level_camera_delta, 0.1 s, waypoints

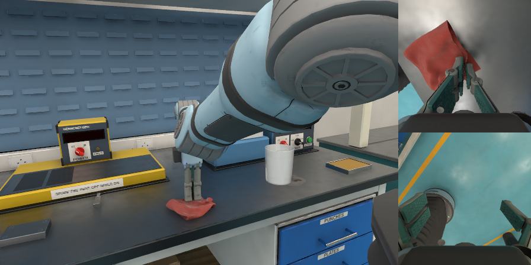R 833 198 411, 0 100 0, 93 0 -37, 120. L -31 319 662, 1 100 -5, -20 5 98, 3. Camera 339, -1 21 98, 100 4 0

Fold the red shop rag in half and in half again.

R500501501 L508502498500512500502
